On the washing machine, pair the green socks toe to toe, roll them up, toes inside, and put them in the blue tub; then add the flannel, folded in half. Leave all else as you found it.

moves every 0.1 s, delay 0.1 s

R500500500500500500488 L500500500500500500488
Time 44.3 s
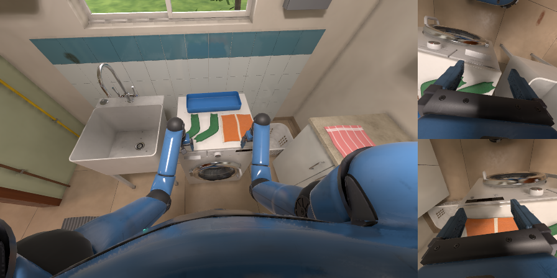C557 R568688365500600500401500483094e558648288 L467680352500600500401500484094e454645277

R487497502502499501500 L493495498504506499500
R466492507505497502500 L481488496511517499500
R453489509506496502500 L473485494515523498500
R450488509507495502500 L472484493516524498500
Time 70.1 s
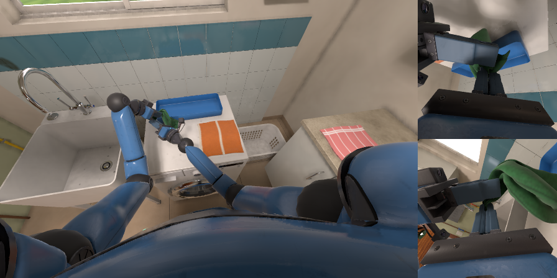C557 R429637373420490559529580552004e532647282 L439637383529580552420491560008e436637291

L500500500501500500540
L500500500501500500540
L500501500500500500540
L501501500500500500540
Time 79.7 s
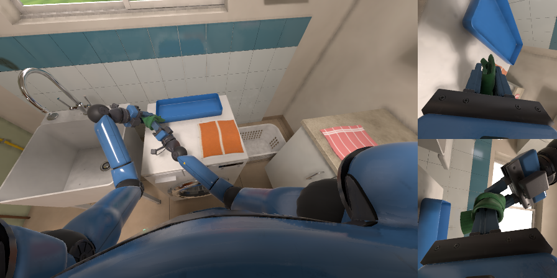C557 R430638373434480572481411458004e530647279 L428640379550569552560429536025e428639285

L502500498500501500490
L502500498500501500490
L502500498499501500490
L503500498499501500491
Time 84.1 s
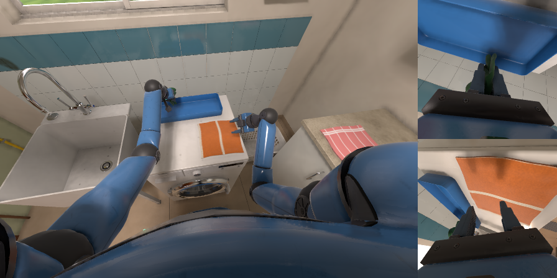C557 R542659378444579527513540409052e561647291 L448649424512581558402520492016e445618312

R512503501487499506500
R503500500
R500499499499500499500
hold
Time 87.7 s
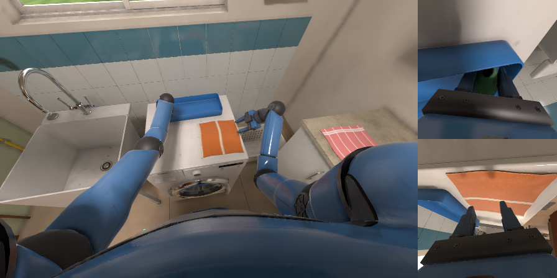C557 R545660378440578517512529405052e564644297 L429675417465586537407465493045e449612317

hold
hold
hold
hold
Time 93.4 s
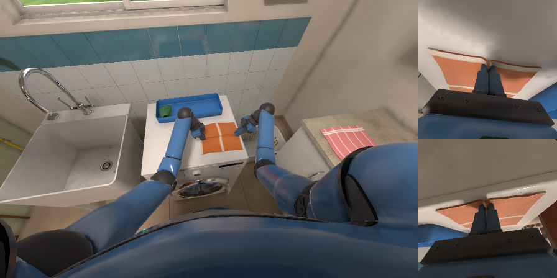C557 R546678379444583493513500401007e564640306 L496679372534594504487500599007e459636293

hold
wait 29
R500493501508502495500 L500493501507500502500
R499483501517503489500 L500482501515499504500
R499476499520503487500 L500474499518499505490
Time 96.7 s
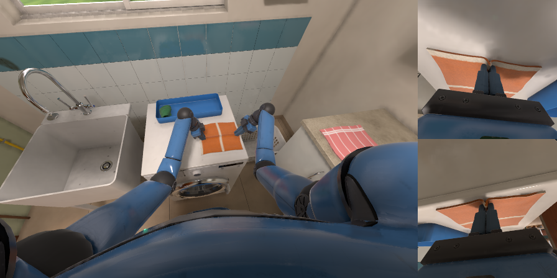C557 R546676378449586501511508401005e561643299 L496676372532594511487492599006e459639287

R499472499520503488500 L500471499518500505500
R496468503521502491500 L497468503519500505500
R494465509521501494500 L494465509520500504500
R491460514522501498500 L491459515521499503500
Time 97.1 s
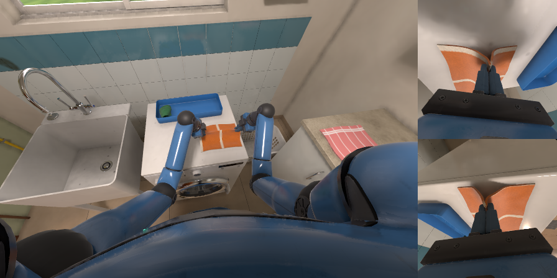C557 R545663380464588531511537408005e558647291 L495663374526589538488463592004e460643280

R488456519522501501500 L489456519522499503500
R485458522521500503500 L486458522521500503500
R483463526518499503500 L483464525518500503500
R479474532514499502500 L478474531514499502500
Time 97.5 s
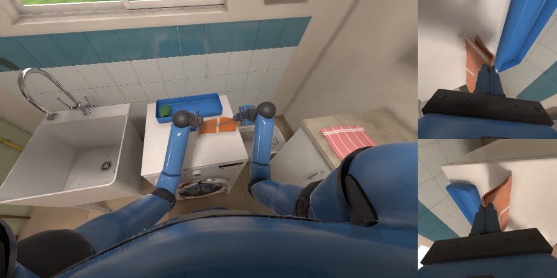C557 R539645388463574557510564424005e556647291 L490645382522574564490436577004e459644280

R475485538510499501500 L475485536510499501500
R474491542507499501500 L474491539507498501500
R473492543506499501500 L473492540506498501500
R473492542506499501500 L473492540507498501500
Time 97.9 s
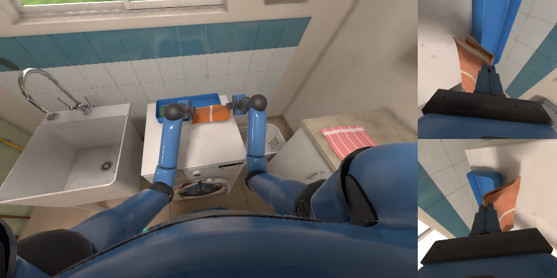C557 R528638405461564566510574434005e553643301 L479638398519565574490426567004e456640288

R473492541507498501500 L473492539507498501500
R473493541507498501500 L473492538507498501500
R475493538506499501500 L475492535506499501500
R485496524 L484496522
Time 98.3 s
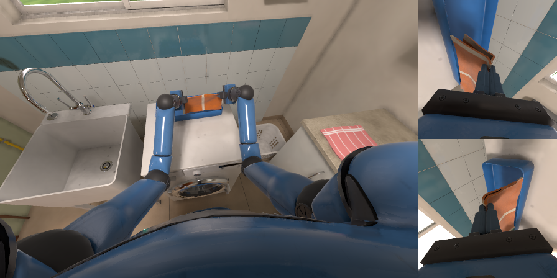C557 R516634424458557571510580441005e548635313 L467634415516557580490420559004e452634297

R496499508 L494499507
L500500499501499500500
L501498498
hold
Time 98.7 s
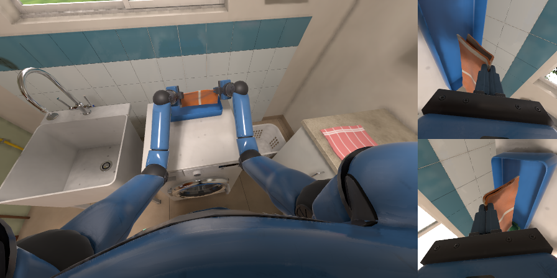C557 R514634428458556571510581443005e548634314 L465634419516556582490419557004e451633298

R500500500
hold
L499501501
R500500500
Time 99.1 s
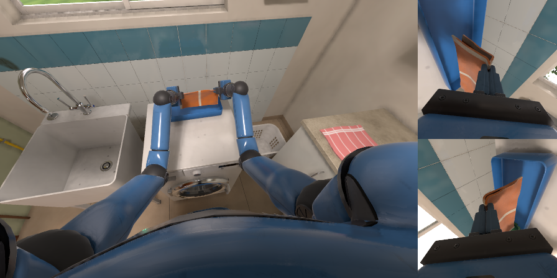C557 R514634428458556571510581442005e548634314 L465634419516556582490419557004e451633298

R500500500
hold
L500500500
hold
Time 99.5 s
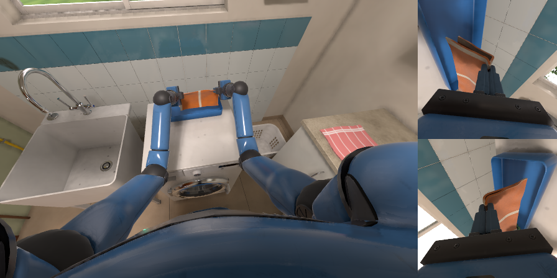C557 R513634428458556571510581443005e548634314 L465634419516556582490419557004e451633298

hold
hold
hold
hold
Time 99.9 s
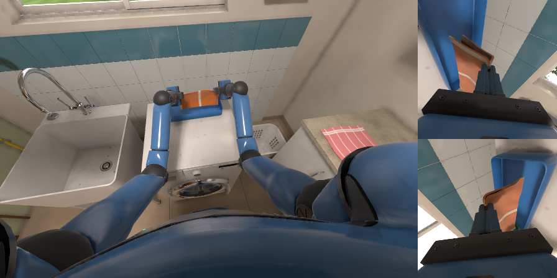C557 R514634428458556571510581443005e548634314 L465634419516556582490419557004e451633298

hold
hold
R497502518503500501500 L496502518503500501500
R494505536505500501500 L493505536505500501500
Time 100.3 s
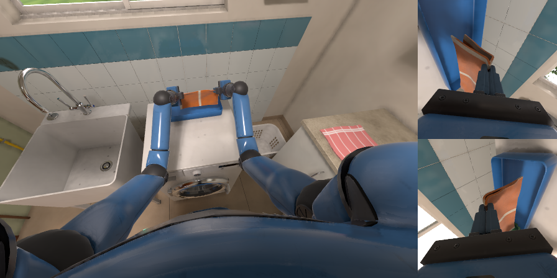C557 R513634429458555572510582443005e547633316 L465634420516555582490418557004e451632300

R493506543505500501500 L492506543505500501500
R493508542505500501500 L492508541505500501500
R494512534505500501500 L493512534505500501500
R495516524 L495516525
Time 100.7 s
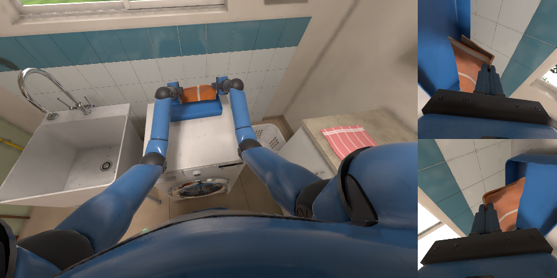C557 R510638447456549575509586449005e546623325 L462638438515550585491415551004e450621309

R497522514 L497522514
R499527506499501499500 L498526505499499500500
R501528496495501499500 L500528496495500499500
R502525488491500498500 L502525488492500498500
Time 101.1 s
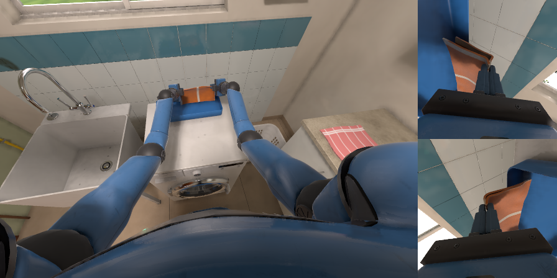C557 R509648452457550575509585449005e545620329 L460648443515550585491415551004e450617313

R504520480488500498500 L503520480489500498500
R505515474487500498500 L505515475486500498500
R505515474486500497500 L505515474485500498500
R505518476486500497500 L504518475486500498500
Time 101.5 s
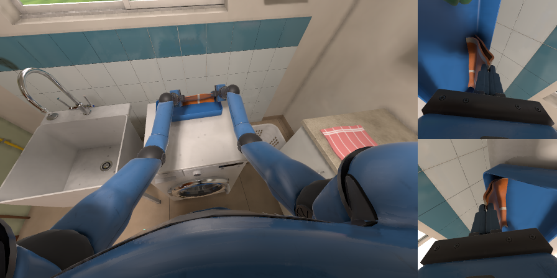C557 R511657443459563565511575434005e546623326 L462657435517564575488426566004e450621310

R504520480488500498500 L503521479488500498500
R503523483489500498500 L503524483489500498500
R502524485490500498500 L503524486490500498500
R502521487492500498517 L502521488492500498518
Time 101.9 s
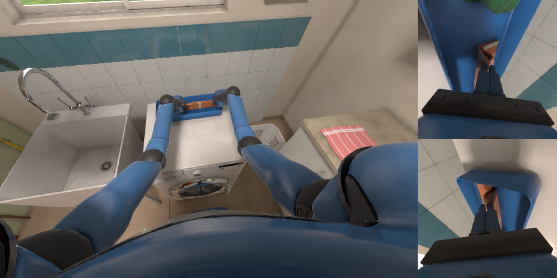C557 R512666435461575553513561422005e546624325 L464667426519575563486439578004e450622309

R502513492 L501512492495500499500
hold
hold
R500499500
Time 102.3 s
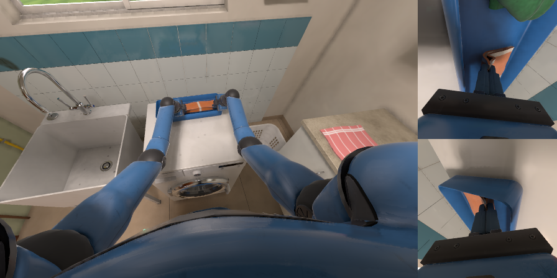C557 R513671432462579549514557419010e546625324 L464671423520579558485443581015e450622309

hold
hold
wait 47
R500499499 L501499499
hold
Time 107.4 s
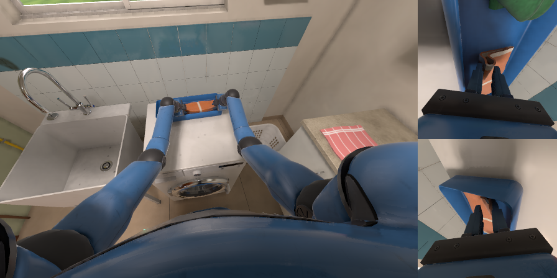C557 R513671432462579549514557419022e546625324 L464671423520579558485444581022e450622309

R500499499 L500499499
hold
hold
R504488495 L498487494
R508475489 L497475488
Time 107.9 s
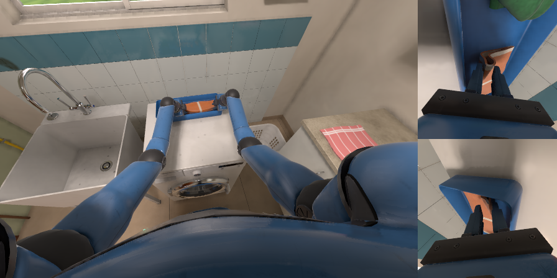C557 R513670432462579549514557419022e546626323 L464670423520579558485444581022e450624308

R509468483 L497469481501500500500
R509466478501500501508 L499466476501500500508
R510463473502500501500 L500463471502500501500
R511461471502500500540 L501460469502500501540
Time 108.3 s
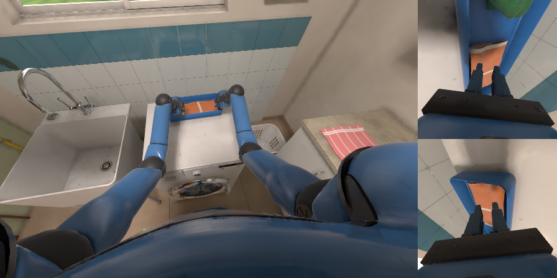C557 R517656424462578550513558420024e549632317 L463656414520578560485442580022e450631300

R512458471502499500540 L501458468502500500540
R511460473502499501540 L499460471502501500540
R506475483501500501536 L499476482501501500540
R502492495 L500492494500500500532
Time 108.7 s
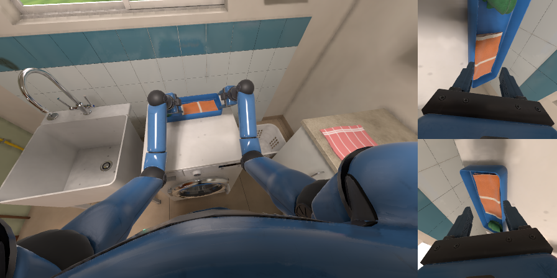C557 R522639412461575553513561422080e550635313 L462639401519576563486439578069e449635296

hold
hold
hold
hold
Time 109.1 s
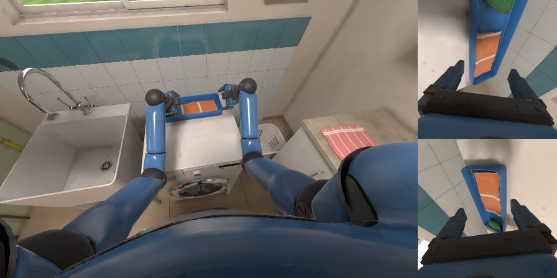C557 R522638411461576552513561422094e550635312 L463639400519576562486439578094e450635295

hold
R500499499
R500499499
hold
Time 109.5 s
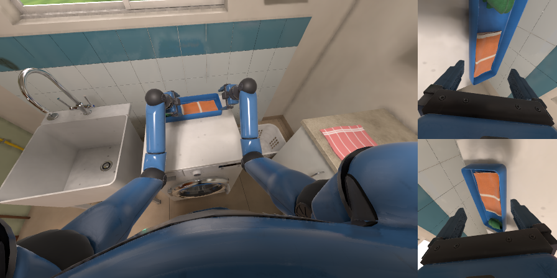C557 R522638411461576552513561422094e550635313 L463638401519576562486439578094e450635296

hold
hold
hold
hold
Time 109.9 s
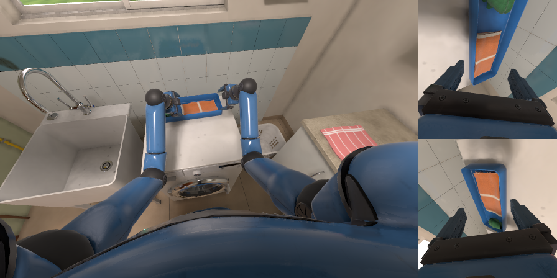C557 R522638411461576552513561422094e550635313 L463639401519576562486439578094e450635295

hold
hold
hold
hold
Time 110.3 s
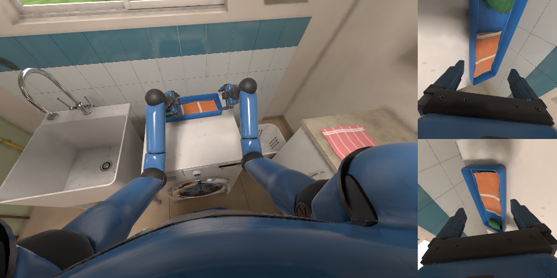C557 R522638411461576552513561422094e550635313 L463639401519576562486439578094e450635295

hold
hold
hold
hold
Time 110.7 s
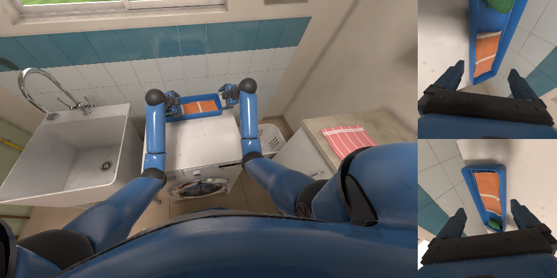C557 R522638411461576552513561422094e550635313 L463639401519576562486439578094e450635295

done
